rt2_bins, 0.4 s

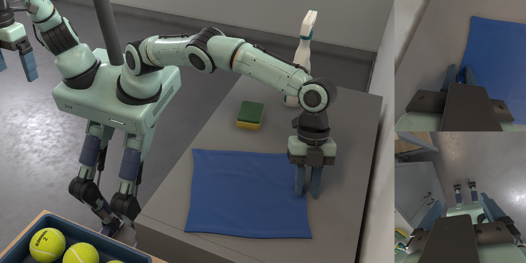R 296 24 1095, 0 0 -100, 0 -100 0, 94. L 210 756 919, 29 12 -95, 37 -93 -1, 23. Camera 872 791 1581, -71 -33 -63, -43 91 0

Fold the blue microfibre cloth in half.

0 128 128 128 128 128 128 0 128 128 125 128 128 128 255
